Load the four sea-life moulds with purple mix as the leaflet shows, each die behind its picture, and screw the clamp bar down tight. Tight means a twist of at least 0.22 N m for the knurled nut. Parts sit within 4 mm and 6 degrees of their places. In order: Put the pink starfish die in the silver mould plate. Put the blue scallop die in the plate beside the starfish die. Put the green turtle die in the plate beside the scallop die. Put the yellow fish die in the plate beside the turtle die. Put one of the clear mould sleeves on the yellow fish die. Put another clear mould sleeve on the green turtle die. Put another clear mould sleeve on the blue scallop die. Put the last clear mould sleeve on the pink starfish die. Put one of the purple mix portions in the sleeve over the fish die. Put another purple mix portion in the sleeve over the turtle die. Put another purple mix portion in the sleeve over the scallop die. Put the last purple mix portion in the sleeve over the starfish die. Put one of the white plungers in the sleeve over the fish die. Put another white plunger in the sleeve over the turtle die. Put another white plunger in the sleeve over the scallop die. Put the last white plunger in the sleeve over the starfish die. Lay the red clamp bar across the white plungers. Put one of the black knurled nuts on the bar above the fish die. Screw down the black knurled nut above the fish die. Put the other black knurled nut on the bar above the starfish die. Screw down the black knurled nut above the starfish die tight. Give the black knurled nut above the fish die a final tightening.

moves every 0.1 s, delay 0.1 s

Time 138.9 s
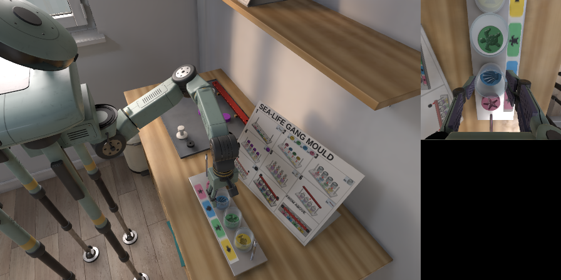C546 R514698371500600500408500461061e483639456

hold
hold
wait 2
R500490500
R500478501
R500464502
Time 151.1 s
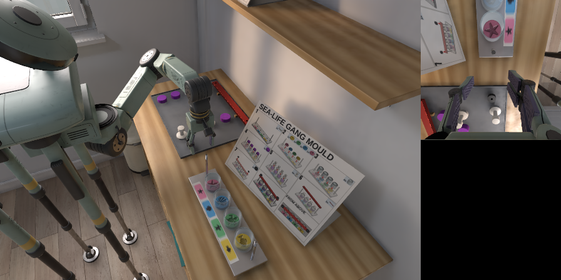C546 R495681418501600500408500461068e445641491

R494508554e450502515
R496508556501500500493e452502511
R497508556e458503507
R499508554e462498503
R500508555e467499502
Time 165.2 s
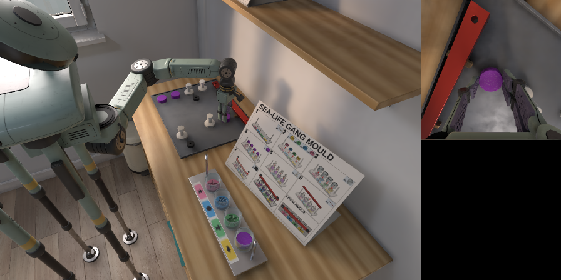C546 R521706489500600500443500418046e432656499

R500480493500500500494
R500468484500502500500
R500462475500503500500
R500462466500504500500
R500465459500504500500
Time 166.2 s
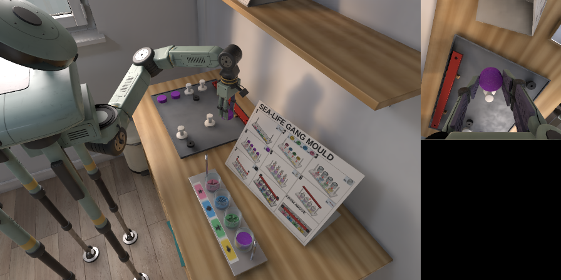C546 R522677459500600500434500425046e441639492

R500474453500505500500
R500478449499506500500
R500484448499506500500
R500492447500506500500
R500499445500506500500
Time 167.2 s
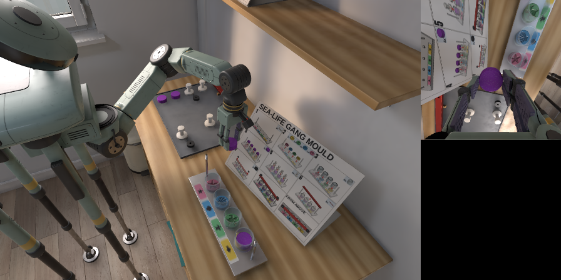C546 R521667405500600501420500440046e464627472

R500510446499506500500e533510470
R500510447499506500500e535518469
R501512446500506500500e532514465
R500513446500506499500
R500514449500506499500
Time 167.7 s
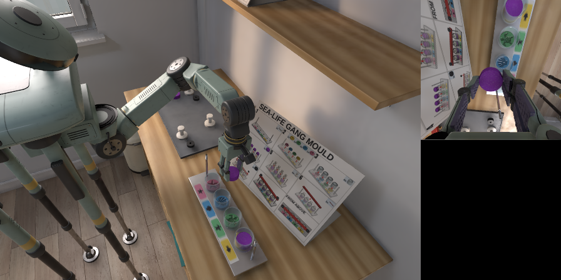C546 R522673377499600500414499449046e481631454

R500521455499505499500
R500528461499504500500
R500529475499503500500
R500524487
R500516495
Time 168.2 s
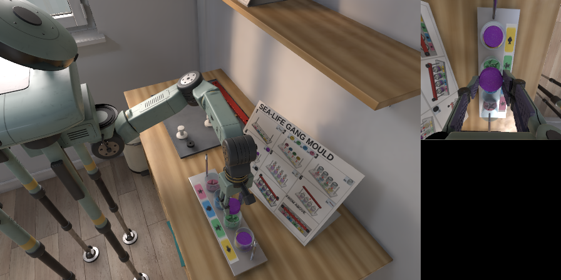C546 R522685355500600501410500457046e490635438

R501507498
hold
hold
hold
R500501501
R500503501
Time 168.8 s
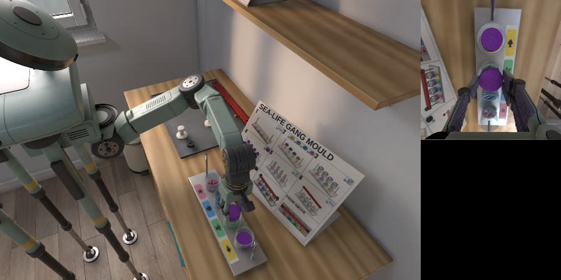C546 R522689353500600500410500457046e491637438

R500504500
R500505500
R500505500
R500505500
R500504500
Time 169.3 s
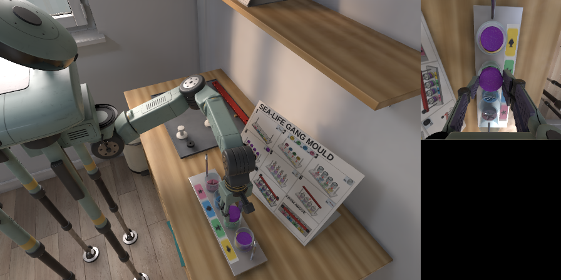C546 R522691353500600500410500457046e492638438

R500504500
R500504500
R500503500
R500501500500501500514
R500499500500501500509
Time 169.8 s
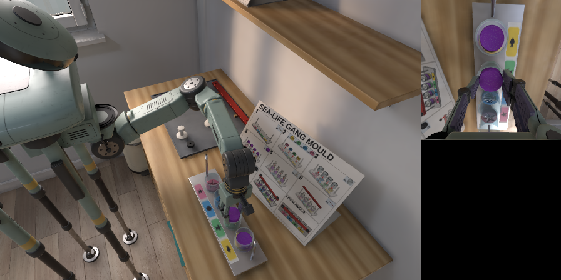C546 R522693353500600500410500457046e492639438

hold
hold
hold
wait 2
R499490502
R497480506
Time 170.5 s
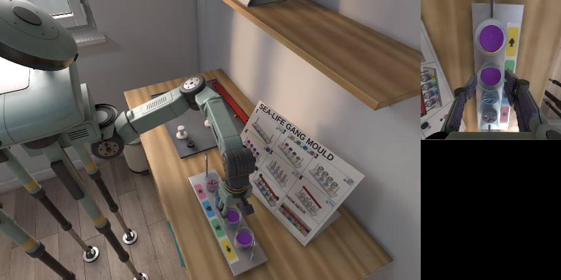C546 R522693353500600500409500458055e492639438

R492472516500501500500
R487470528500502500500
R482479541500503500500
R478493548500504500500
R475501552501504501500
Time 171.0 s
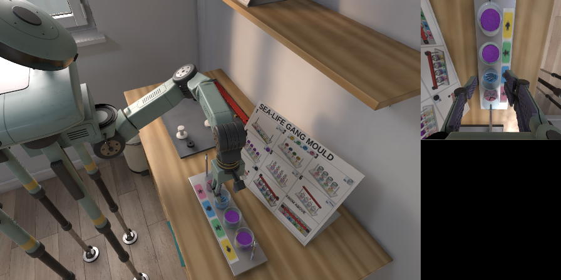C546 R515680367501600499408500461055e486634449

R474503553501504501500
R475504553500505501500
R475505553500505501500
R475505553501504501500e464518543
R475504553501504501504e459516540
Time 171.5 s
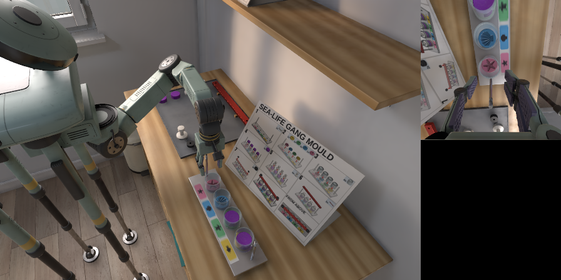C546 R502682394501600499405501468055e469638474

R475505553501504501500e448505538
R475505553501504501500e443504535
R475504553500504501500e440504529
R475504554500505501500e436506526
R476504552501505501500e435503520
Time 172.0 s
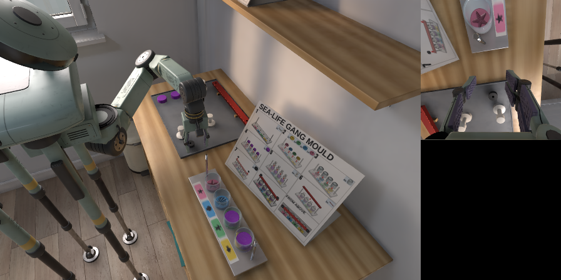C546 R489684422501600499403500475059e442643493

R475504553501504501500e432500513
R475504552501504501505e430497507
R475504552500504500503e435502501
R475504552500504500500e437502496
R476504552501504501500e441499492
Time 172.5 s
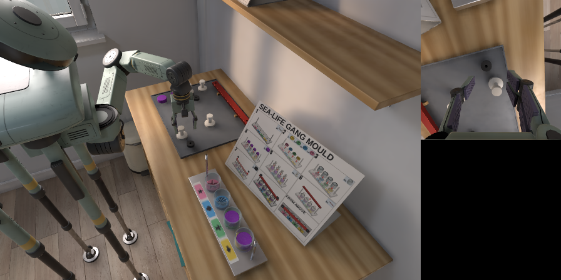C546 R476686449501600499401501483062e406645499

R475504553501504501500e444496487
R476504552501504500500e450500486
R476504552501504500500e456498484
R476503552501504500500e462497483
R476503552501504501504e469504487
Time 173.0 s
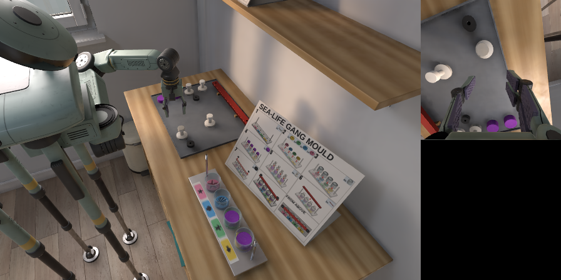C546 R463688476501600499400500491062e378645493

R476504552501504501500e474501487
R476504552501504500500e478496486
R475504553501504500497e481501489
R476506552501504500500e487510495
R477509552501504500500e491504495
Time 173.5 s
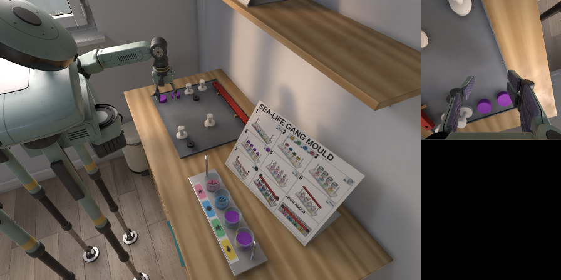C546 R450690504500600499400500499063e364646486

R479516547501504500500e494498495
R480523542501503501500e494503497
R486525531501502500500
R492522520501502500500
R497514510
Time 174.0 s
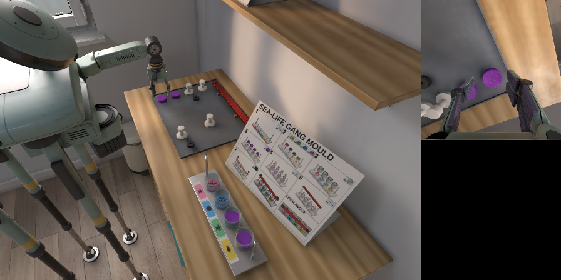C546 R440700525501600499400501504063e360649484

R499506504
hold
R501500500
hold
hold
R500504500
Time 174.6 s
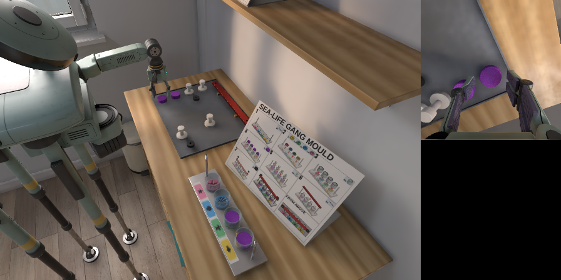C546 R440703526500600500400500505063e360651485

R500507500
R500509500
R500508500500500500479
hold
R501501500
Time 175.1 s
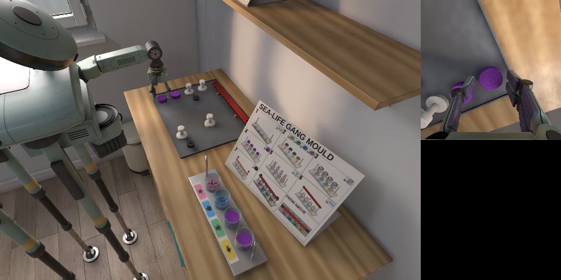C546 R440706526500600500400500505063e360653485

hold
hold
hold
hold
R500500500500500500495
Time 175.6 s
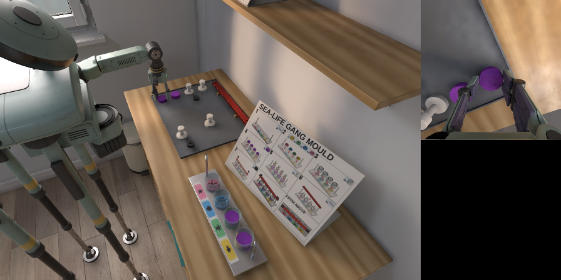C546 R440706526500600500400500505046e360653485

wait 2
R502491497
R504480492
R509470481500498500500
R514466470499497500500
R519470460500497500500
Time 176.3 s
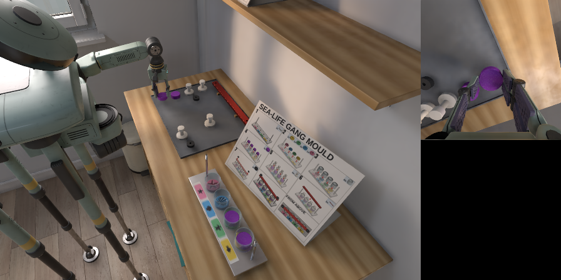C546 R443697521500600500400500503046e360649485

R522479454499496500500
R524485449499496500500
R524487448499496500500
R524488448499496500500e515480501
R525488448499495500500e519477501
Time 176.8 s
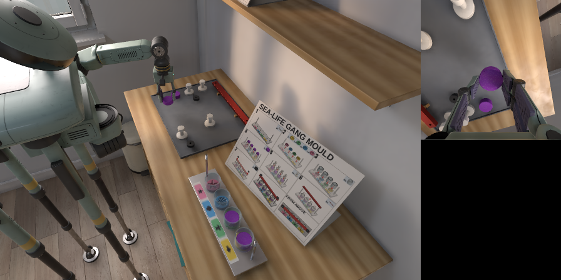C546 R454687496500600501400500497046e365640484

R525489448499495500500e523487507
R525489449499496499500e527496512
R524489450499496499500e533500515
R524488449499496500500e539499516
R525488448499496500500e546502517
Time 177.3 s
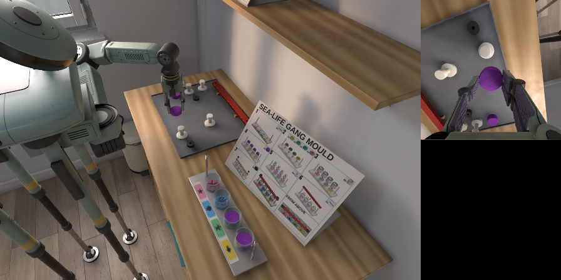C546 R467681470500600501401500488046e378633488

R525488448499496500500e548492510
R524489449499495500500e549490506
R524488449499495500500e553491504
R525488448499496499500e560496502
R525488449499496499500e563498498
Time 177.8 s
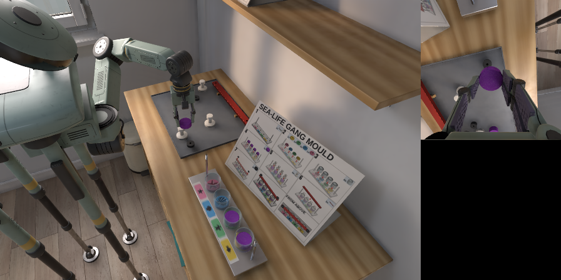C546 R480675442499600500402500480046e403629493

R524489450499496500500e563497493
R524489449499496500500e564497487
R525489448500496499500e565499482
R525489449500496499500e562500477
R525490449499496499500e560502473
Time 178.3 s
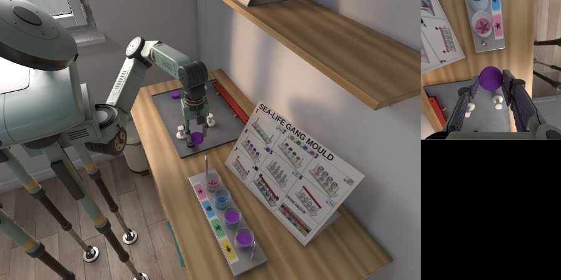C546 R492669416500600501404500473046e437627488

R524493449499495500500e555500468
R524499448500495500500e554504465
R524507450500496499500e546503464
R523518453499497499500e539505466
R522528456499496499500e539517469
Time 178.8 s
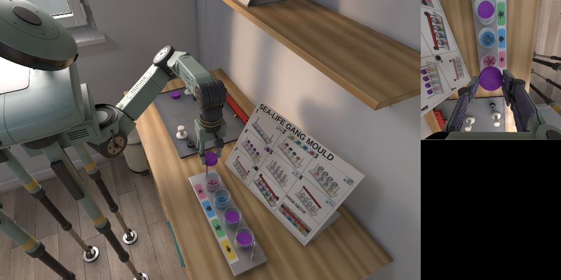C546 R505668389499600501406500466046e466628470

R519536462499497499500e535524474
R516539468499498499500e527521478
R511535477499498499500
R507527486
R504517494
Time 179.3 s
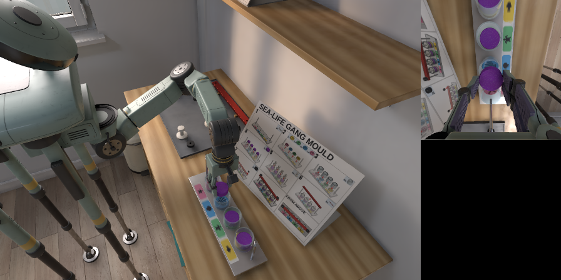C546 R513686372500600500408500461046e482636457

hold
R500502500
hold
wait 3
R500501501
R500503501
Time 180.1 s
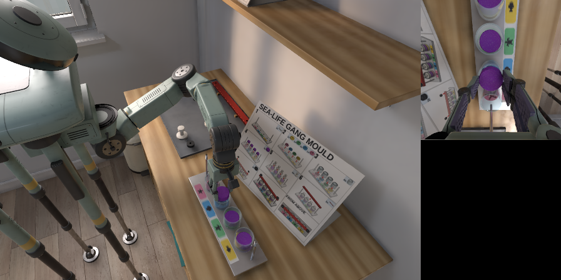C546 R514689371500600500408500461046e483638456

R500505501
R500505501
R500505500
R500505500
R500506500
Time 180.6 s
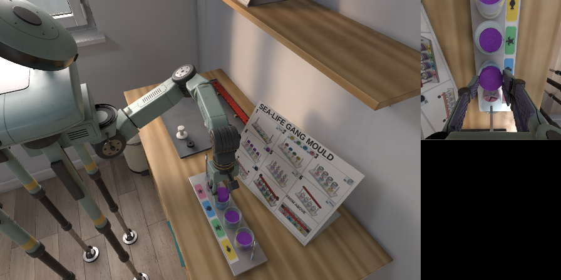C546 R514691372500600500408500461046e483639457

R500505500
R500503500
R500501500500500500514
R500500500500499500509
R500499500
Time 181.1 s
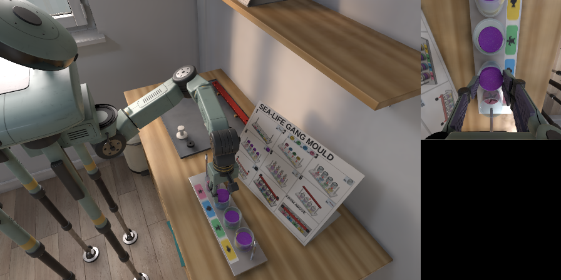C546 R514693372500600500408500461046e484640457

R500499500500500500500
hold
hold
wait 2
R499490502
R498479505
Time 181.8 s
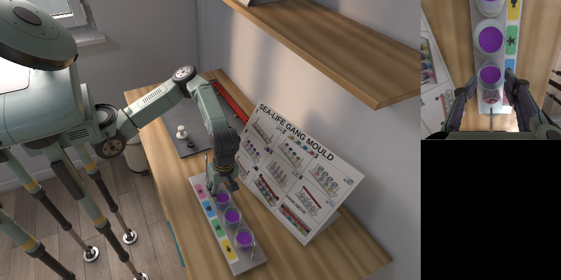C546 R514693372500600500408500461055e484639457

R495467514
R492461524
R488462536
R485470544
R483480550
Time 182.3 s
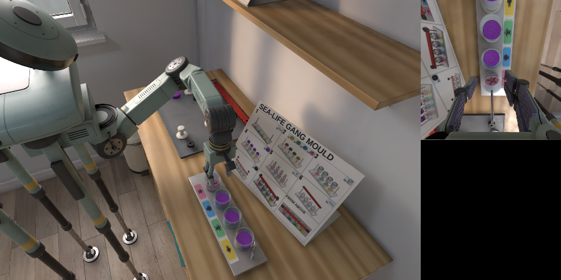C546 R510677381501600499408500461055e476633463

R482487552
R482495553
R481502555
R481507555e451507534
R481509554501500501505e449506530
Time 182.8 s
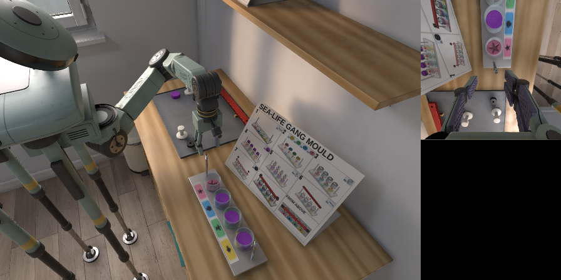C546 R501671408501600499408500461055e457637483

R481509553e447505525
R482510554501500501503e445506522
R482511555e441502517
R481510554e442503513
R481510554e442502508
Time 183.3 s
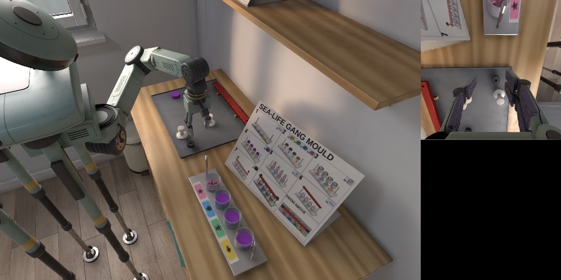C546 R491676436500600500408500461058e428640496

R482510553500500500503e447502503
R482510554e447499499
R481509554501500500505e452501497
R482509553501500500500e459504496
R482510553e461500493
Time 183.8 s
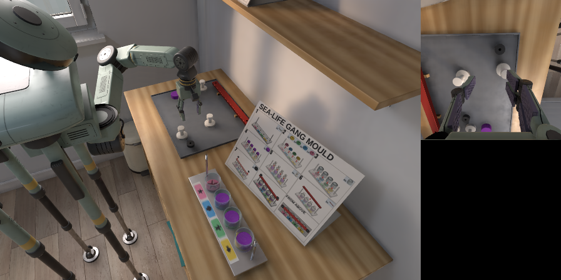C546 R481681464500600499408500461063e400641498

R482510553e466501493
R481509554e472507495
R482510553e479512497
R482510553e480500493
R482510554e484497493
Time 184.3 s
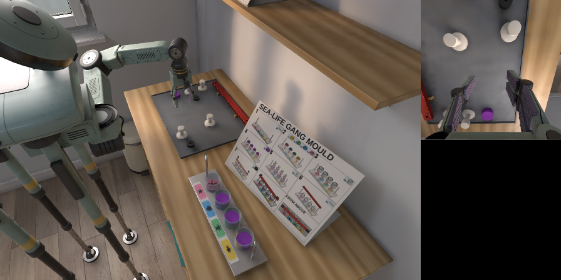C546 R472686492500600499408500461063e383645495

R482509554e487502496
R482511553
R482514552
R484520549
R486524543
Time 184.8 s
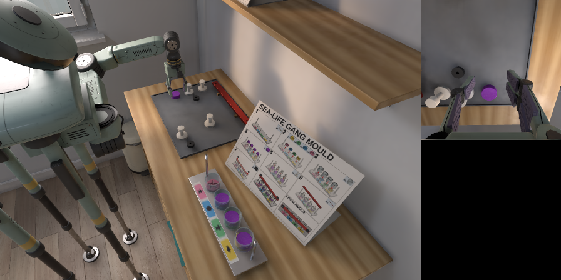C546 R462692520500600499408500461063e377647493

R490525532
R494521521
R498513511
R500505505
R501501501
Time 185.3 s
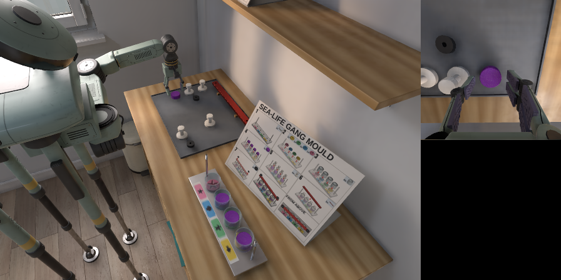C546 R457702535500600499408500461063e377654495

hold
hold
hold
R500503499
R499507499
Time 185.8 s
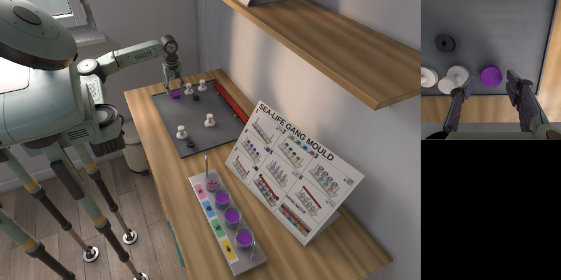C546 R457703535500600500408500461063e377654495

R499509499
R500507500500500500479
R501504501
hold
hold
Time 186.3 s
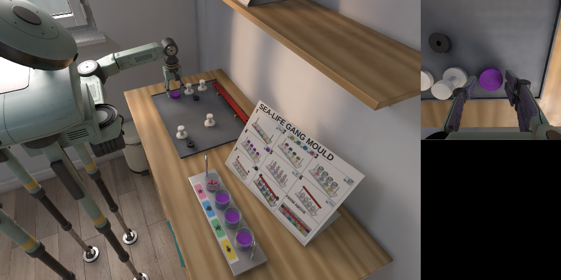C546 R457706535500600500408500461054e376655495

hold
hold
hold
R501500500500500500495
hold
R500500500
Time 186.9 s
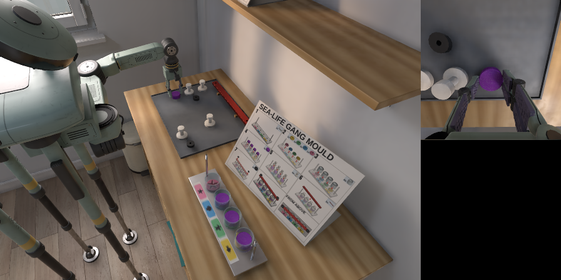C546 R457706535500600500408500461046e376655495

hold
hold
R500491497
R501481493
R502471482
R503467470
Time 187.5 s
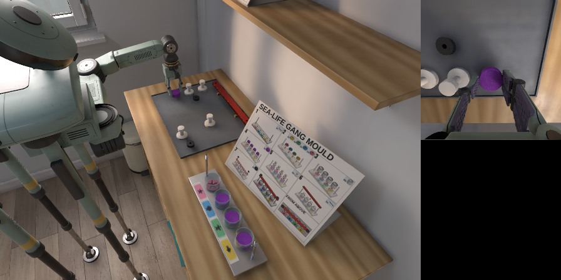C546 R457701533500600500408500461046e376653494

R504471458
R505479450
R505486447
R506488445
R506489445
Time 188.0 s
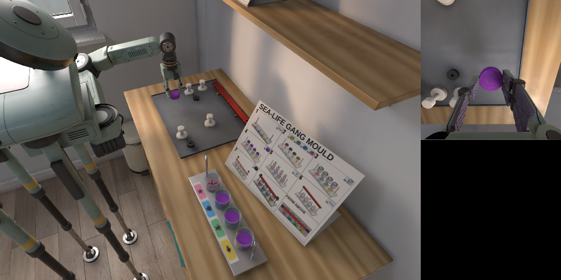C546 R460689509500600501408501461046e373646491

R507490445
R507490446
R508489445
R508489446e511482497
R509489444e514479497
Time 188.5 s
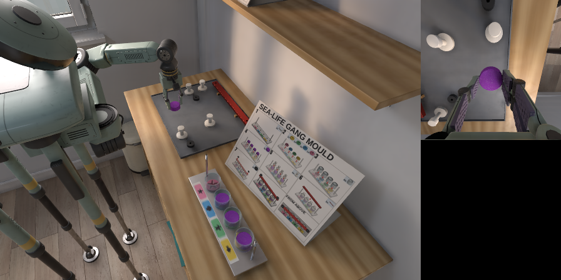C546 R463683481500600501408500461045e374639489

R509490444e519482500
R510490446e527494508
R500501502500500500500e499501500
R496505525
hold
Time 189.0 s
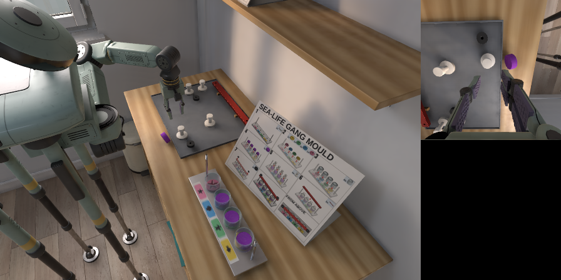C546 R466681466500600502408500460041e381632489

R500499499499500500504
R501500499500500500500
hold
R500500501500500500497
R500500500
